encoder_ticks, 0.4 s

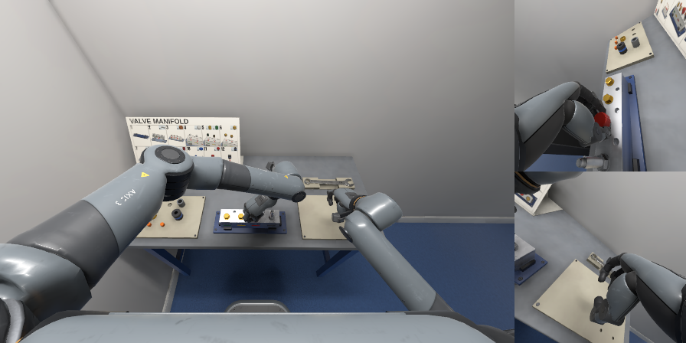R joints -19 39 -18 129 10 -63 34, 433 -270 148, -1 0 -100, 100 1 -1, 16, tips 17 24 107, 26 69 109, 6 44 75, -13 40 66. L joints 73 10 -99 72 91 -96 -161, 451 7 82, 0 0 -100, 50 -87 0, 26, tips 17 -25 123, 25 -67 125, 6 -68 124, -14 -43 57. Torso joints 869. Base. Head 0 52. Camera 125 0 753, 62 0 -78, 0 -100 0
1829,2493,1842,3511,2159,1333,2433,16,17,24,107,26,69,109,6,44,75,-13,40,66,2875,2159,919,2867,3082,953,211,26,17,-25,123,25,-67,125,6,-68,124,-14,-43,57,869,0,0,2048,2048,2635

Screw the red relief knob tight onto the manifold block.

1828,2493,1843,3512,2159,1333,2433,16,17,24,108,26,69,109,6,44,74,-13,40,66,2876,2158,920,2870,3083,950,216,13,17,-26,123,25,-67,125,6,-68,124,-13,-43,57,868,0,0,2048,2049,2634
